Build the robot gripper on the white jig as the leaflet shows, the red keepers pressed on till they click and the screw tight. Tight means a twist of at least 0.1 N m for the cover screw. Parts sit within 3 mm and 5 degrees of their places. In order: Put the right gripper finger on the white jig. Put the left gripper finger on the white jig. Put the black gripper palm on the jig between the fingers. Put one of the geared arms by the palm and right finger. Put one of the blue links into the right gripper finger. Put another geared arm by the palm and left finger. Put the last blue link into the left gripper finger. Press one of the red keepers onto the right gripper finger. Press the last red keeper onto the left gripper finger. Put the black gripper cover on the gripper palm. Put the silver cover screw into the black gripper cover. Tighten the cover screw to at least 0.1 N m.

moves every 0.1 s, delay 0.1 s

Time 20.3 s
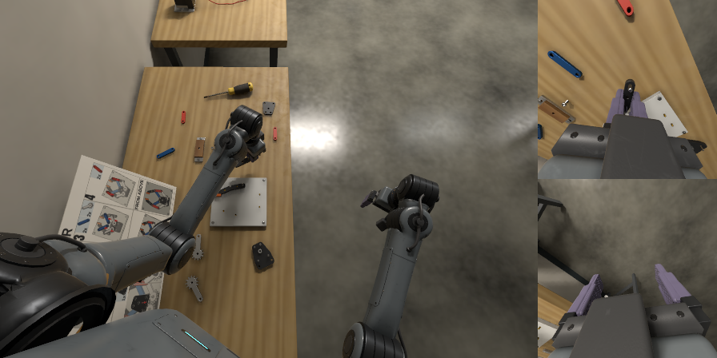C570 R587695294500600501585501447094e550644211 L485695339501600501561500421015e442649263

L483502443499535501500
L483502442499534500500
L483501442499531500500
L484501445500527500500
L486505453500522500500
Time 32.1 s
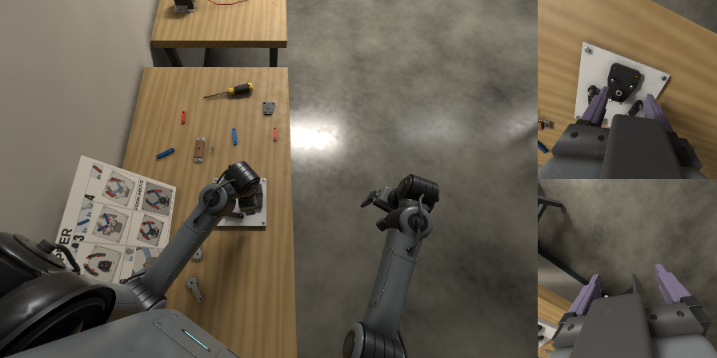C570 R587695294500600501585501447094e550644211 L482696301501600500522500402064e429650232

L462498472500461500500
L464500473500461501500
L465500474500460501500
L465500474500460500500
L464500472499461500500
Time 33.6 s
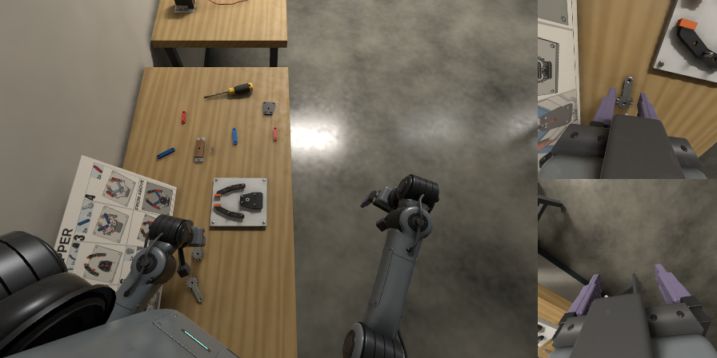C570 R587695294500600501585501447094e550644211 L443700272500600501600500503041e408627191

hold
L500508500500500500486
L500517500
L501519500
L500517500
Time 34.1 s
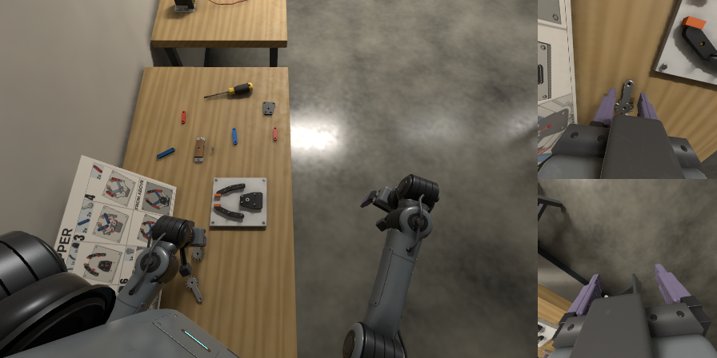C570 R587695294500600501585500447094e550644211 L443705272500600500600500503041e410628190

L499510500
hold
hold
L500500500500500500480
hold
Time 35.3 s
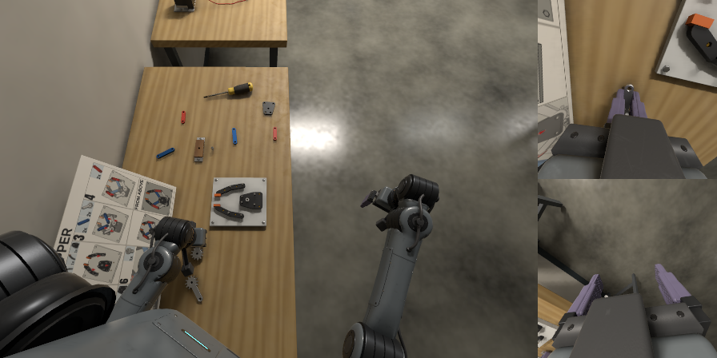C570 R587695294500600501585500447094e550644211 L443707272500600501600500504014e412629191

L519475522500488500500
L530481534500482500500
L537488542500477500500
L540494546500474500500
L540499547500473500500
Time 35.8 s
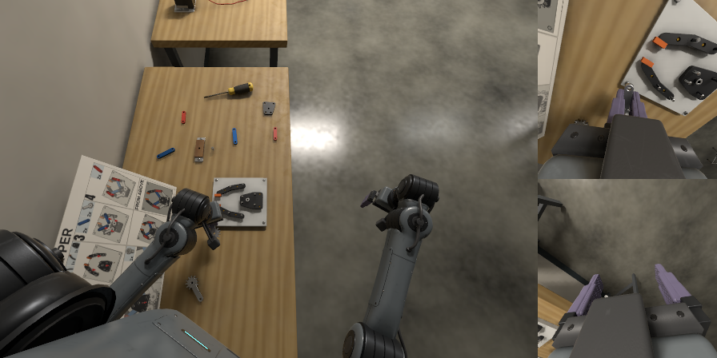C570 R587695294500600501585500447094e550644211 L457696289499600501593500536014e403640213

L540500546500473499500
L539500545500475499500
L535500540500481500500
L529501533500486500500
L518505521500492499500
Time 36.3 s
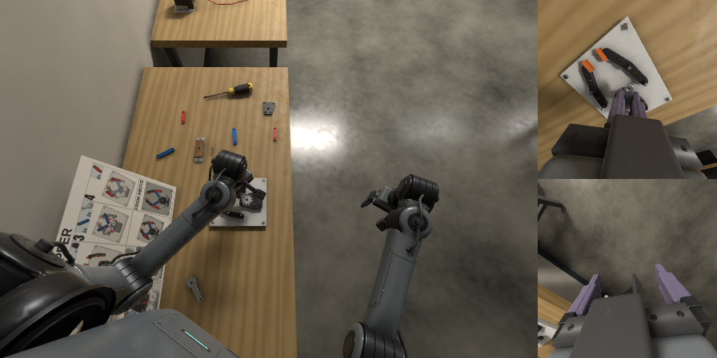C570 R587695294500600501585500447094e550644211 L478696313499600500569501572014e419650243

L510508510501496499500
L504506503
hold
L500500501
hold
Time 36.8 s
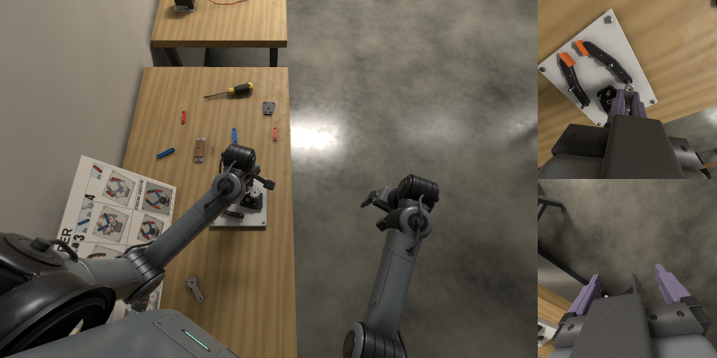C570 R587695294500600501585500447094e550644211 L482698317500600501565499576014e425651248

hold
hold
L499501499
L498502499500500501500
hold
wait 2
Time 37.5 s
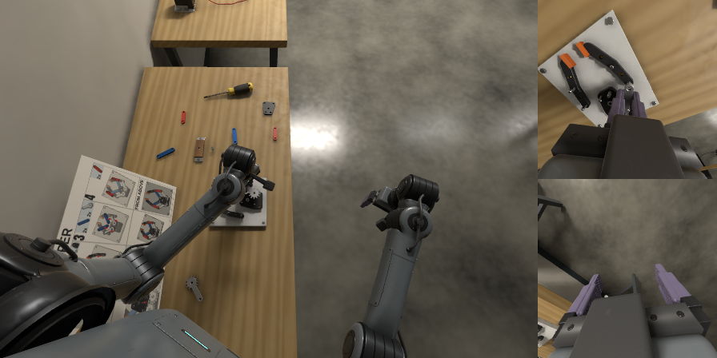C570 R587695294500600501585500447094e550644211 L481699317499600501565500576014e425651248

L500500499
hold
L500501500
L500502500
L501502500500501499500
L500504500
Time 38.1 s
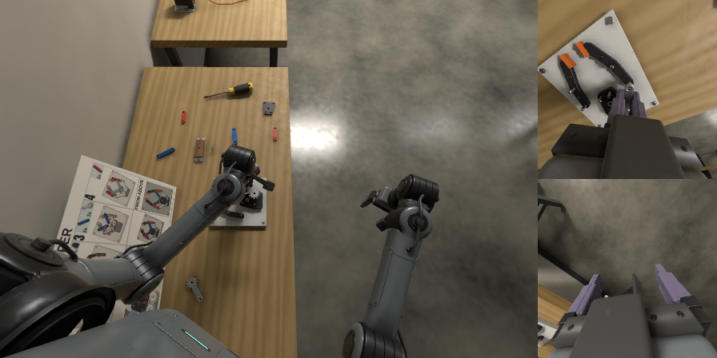C570 R587695294500600501585500447094e550644211 L481699317499600501565500576014e425651248

L500506499500500500500
L500507499
L500508499
L500508499
hold
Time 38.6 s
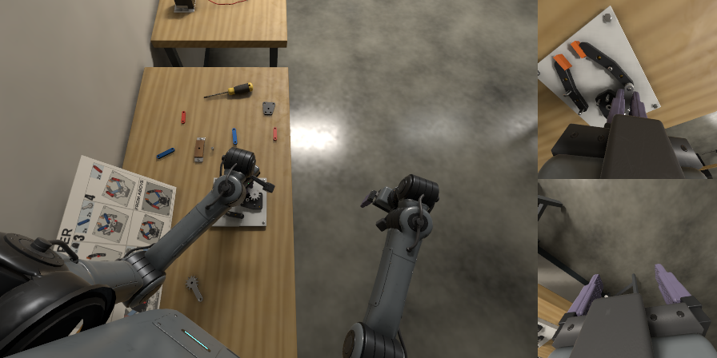C570 R587695294500600501585500447094e550644211 L481702317499600501565499576014e426651247

L500502499
hold
hold
L500502499500500500514
L500502499500500500507
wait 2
L500501500
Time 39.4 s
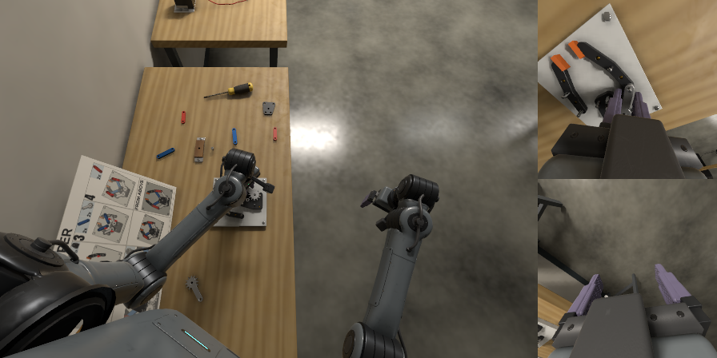C570 R587695294500600501585500447094e550644211 L482704316500600501565500576021e426651246

hold
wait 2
L500491501
L499482504500501500500
L496480517500506500500
L492484531500511500520
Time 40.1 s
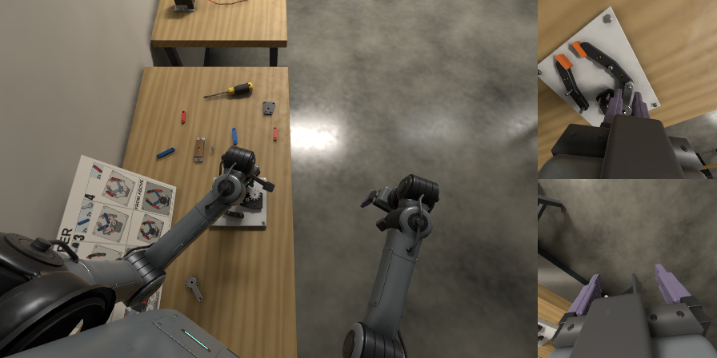C570 R587695294500600501585500447094e550644211 L481700317500600501566500576021e425651248

L489491544500516500500
L487497552500520500500
L486499555500523500500
L486499555500525500500
L486500554500524500500
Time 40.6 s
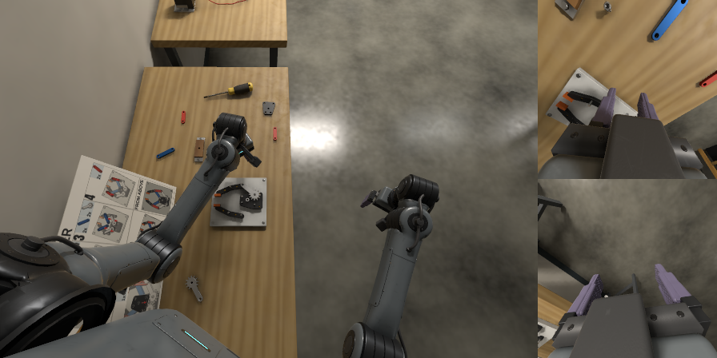C570 R587695294500600501585500447094e550644211 L475695341500600501586500551041e436650260

L486501553500522501500
L488502548501517501500
L490504540501512500500
L493510524501507500500
L497514510501503500500
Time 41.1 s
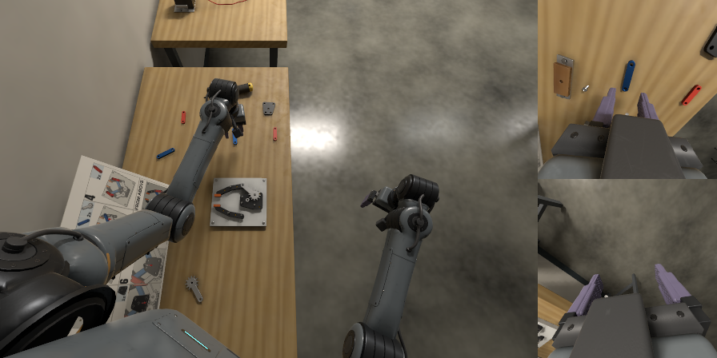C570 R587695294500600501585500447094e550644211 L469697368500600500599500516041e443642281

L499511502500501500500
hold
hold
hold
hold
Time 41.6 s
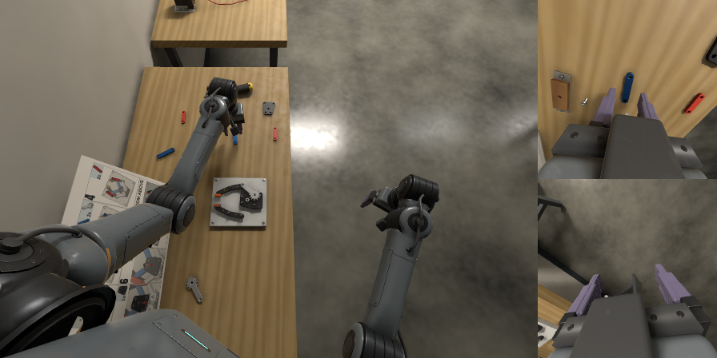C570 R587695294500600501585500447094e550644211 L468700371500600500599500513041e443641284

hold
L500508500500500500486
L500516501
L500519501
L500517501501500500500
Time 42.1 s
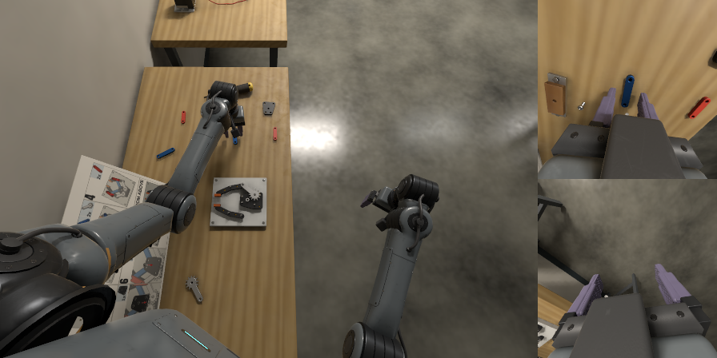C570 R587695294500600501585500447094e550644211 L468705371500600500599500513034e443641284

L500510500
hold
hold
L500500500500500500480
L500500500
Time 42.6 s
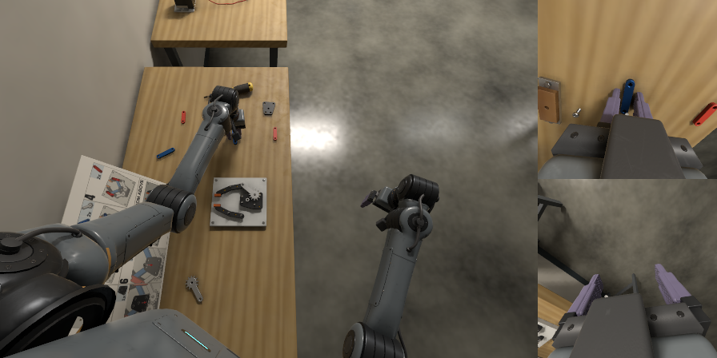C570 R587695294500600501585500447094e550644211 L468709371500600501599500513020e444641284

hold
hold
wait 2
L500490500500499500500
L501480497500498500500
L502475485500494500500
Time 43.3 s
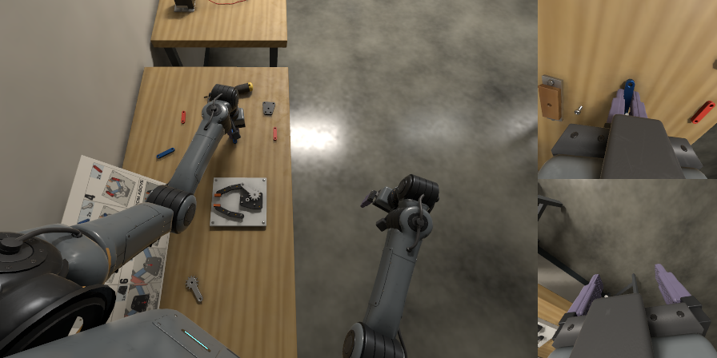C570 R587695294500600501585500447094e550644211 L468706371500600501599500514014e443641284

L502475471499489500500
L503482456499484500500
L504490446500479500500
L505496441500476500500
L506499440499475500500
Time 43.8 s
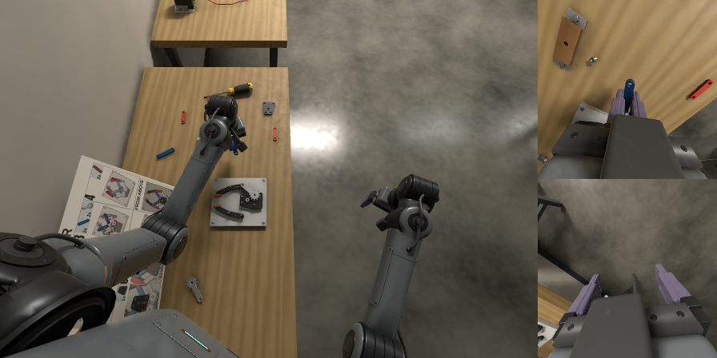C570 R587695294500600501585501447094e550644211 L469696350500600502591499541014e438648268

L506501441499476500500
L505502443499478500500e475504462
L504502448499483500500e477501467
L503502457499488500500
L502505472499492500500
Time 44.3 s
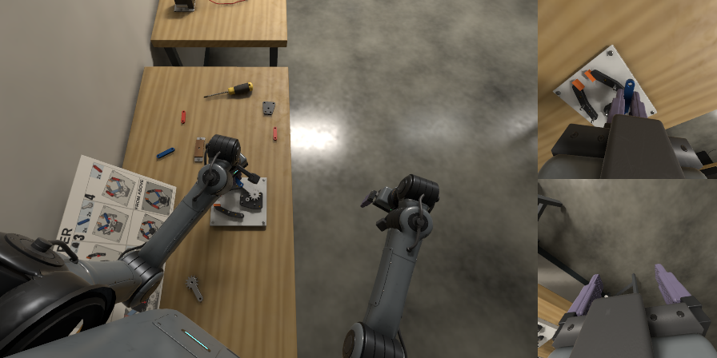C570 R584695297500600500585501447094e547644215 L469696323499600501569500573014e421651250

L502508485
L501505494500499500500
L500502498
hold
hold
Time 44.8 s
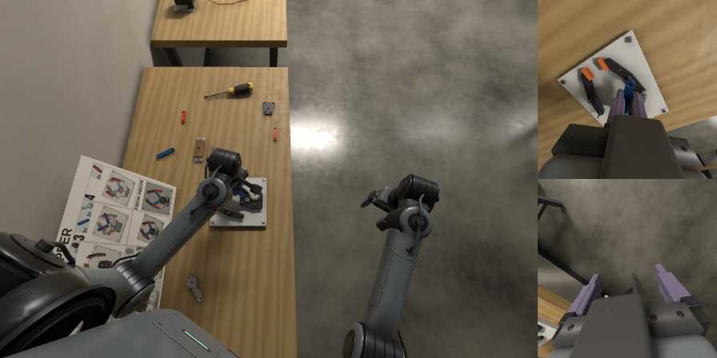C570 R587695294500600501585500447094e550644211 L473698314499600501565500576014e420650242

hold
L500501500
L499502500
L499504500
L500505499
L500506499501500500500
L500507500
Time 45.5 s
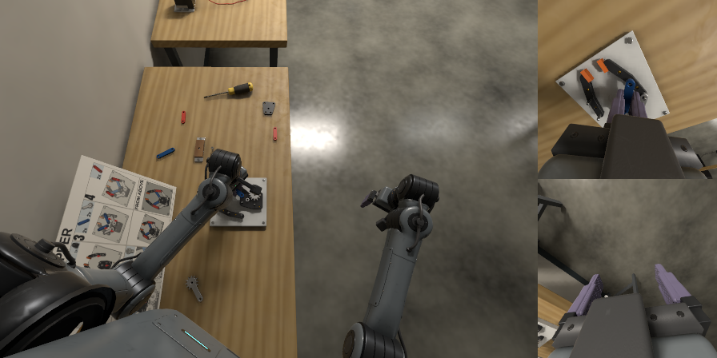C570 R587695294500600501585500447094e550644211 L472700314499600501564500576014e421650241

L500507500
L500507500
L500505500
hold
hold
